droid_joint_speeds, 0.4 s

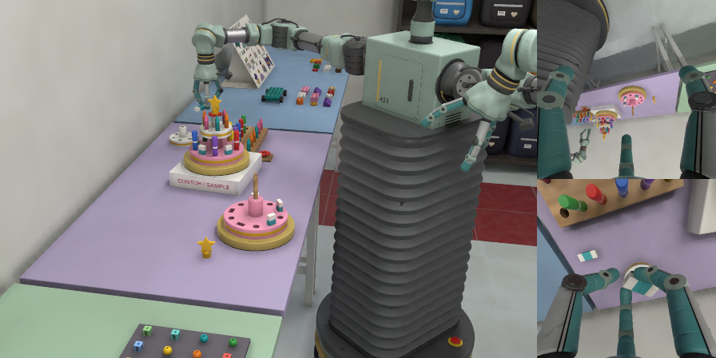R joints 77 92 -75 78 -127 112 133, 321 -680 148, 0 0 -100, 100 -6 0, 23, tips 0 -19 146, 18 9 146, -18 9 147. L joints 21 102 6 117 -85 106 51, 323 378 342, 17 -39 -91, 61 76 -21, 142, tips 0 82 147, 71 -41 147, -71 -41 147. Torso joints 329. Base. Camera 1384 1116 831, -54 -73 -43, -80 59 1

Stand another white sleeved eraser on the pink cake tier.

[0.74, -0.54, 0.05, 0.32, -0.91, 1.41, -1.18, 0.86, 0.000, 0.000, 0.000, 0.000, 0.000, 0.000, 0.000, 0.000, 0.000, 0.00, 0.00, 0.00, 0.00, 0.00, 0.00, 0.00, 0.00, 0.000, 0.000, 0.000, 0.000, 0.000, 0.000, 0.000, 0.000, 0.000, 0.000, 0.000, 0.000, 0.000]
